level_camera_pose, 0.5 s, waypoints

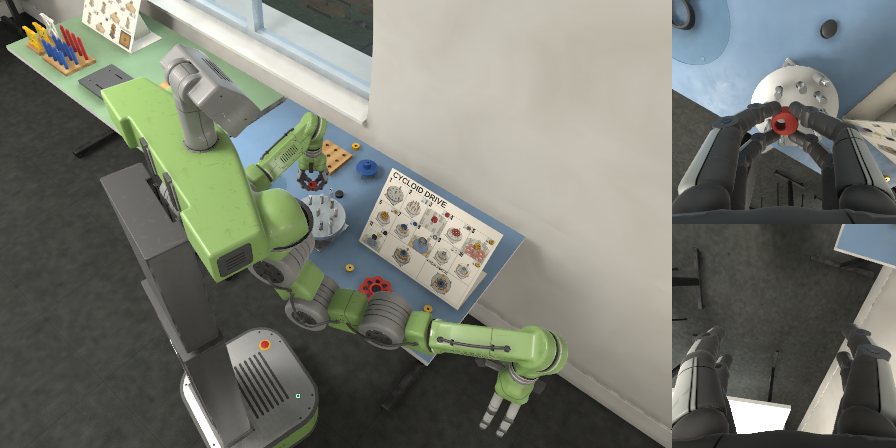R 411 1117 405, 0 100 0, 43 0 90, 126, tips 18 -74 147, 18 74 147, -18 74 147, -18 -74 147. L -34 1273 1194, 0 100 0, 100 0 -7, 7, tips 19 12 146, 18 -11 146, -18 -11 146, -18 13 145. Base. Camera 1462, 3 78 63, 100 -4 0
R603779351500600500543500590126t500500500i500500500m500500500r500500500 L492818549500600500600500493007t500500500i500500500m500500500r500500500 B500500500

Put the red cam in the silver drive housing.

R603779352500600500543500590126 L492818549500600500600500493000t499497499i501503499m501504499r501496499 B491470500
